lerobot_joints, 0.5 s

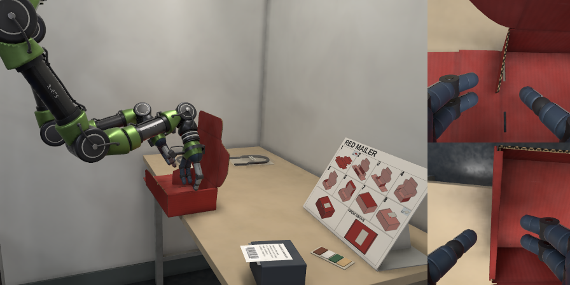R joints -19 23 82 -38 -106 -92, 585 -107 115, -1 6 -100, -19 98 6, 45, tips 0 -32 145, 12 31 146, -12 30 147. L joints 5 3 101 46 -84 76, 585 169 111, 48 -6 -88, -5 -100 5, 43, tips 0 31 146, 12 -30 146, -12 -29 146. Torso joints 684. Base. Camera 234 -1253 553, 34 91 -24, 94 -35 2
{"right_j1.pos": -19.2, "right_j2.pos": 22.5, "right_j3.pos": 82.0, "right_j4.pos": -38.1, "right_j5.pos": -106.1, "right_j6.pos": -92.3, "right_grip.pos": 36, "right_thumb_x.pos": 0.0, "right_thumb_y.pos": -32.0, "right_thumb_z.pos": 145.0, "right_index_x.pos": 11.5, "right_index_y.pos": 30.8, "right_index_z.pos": 146.4, "right_middle_x.pos": -11.5, "right_middle_y.pos": 30.4, "right_middle_z.pos": 146.5, "left_j1.pos": 4.7, "left_j2.pos": 3.5, "left_j3.pos": 101.3, "left_j4.pos": 46.0, "left_j5.pos": -83.9, "left_j6.pos": 76.3, "left_grip.pos": 34, "left_thumb_x.pos": 0.0, "left_thumb_y.pos": 30.8, "left_thumb_z.pos": 145.7, "left_index_x.pos": 11.5, "left_index_y.pos": -29.6, "left_index_z.pos": 146.3, "left_middle_x.pos": -11.5, "left_middle_y.pos": -29.1, "left_middle_z.pos": 146.5, "t1.pos": 683.7, "forward.pos": 0.0, "left.pos": 0.0, "turn_left.pos": 0.0}

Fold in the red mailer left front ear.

{"right_j1.pos": -21.8, "right_j2.pos": 22.8, "right_j3.pos": 82.2, "right_j4.pos": -38.0, "right_j5.pos": -101.2, "right_j6.pos": -99.2, "right_grip.pos": 52, "right_thumb_x.pos": 0.0, "right_thumb_y.pos": -42.0, "right_thumb_z.pos": 145.0, "right_index_x.pos": 11.5, "right_index_y.pos": 40.8, "right_index_z.pos": 146.4, "right_middle_x.pos": -11.5, "right_middle_y.pos": 41.4, "right_middle_z.pos": 146.5, "left_j1.pos": 7.7, "left_j2.pos": 1.3, "left_j3.pos": 104.4, "left_j4.pos": 47.7, "left_j5.pos": -87.6, "left_j6.pos": 77.0, "left_grip.pos": 34, "left_thumb_x.pos": 0.0, "left_thumb_y.pos": 30.2, "left_thumb_z.pos": 145.8, "left_index_x.pos": 11.5, "left_index_y.pos": -29.1, "left_index_z.pos": 146.5, "left_middle_x.pos": -11.5, "left_middle_y.pos": -29.5, "left_middle_z.pos": 146.6, "t1.pos": 683.7, "forward.pos": 0.0, "left.pos": 0.0, "turn_left.pos": 0.0}
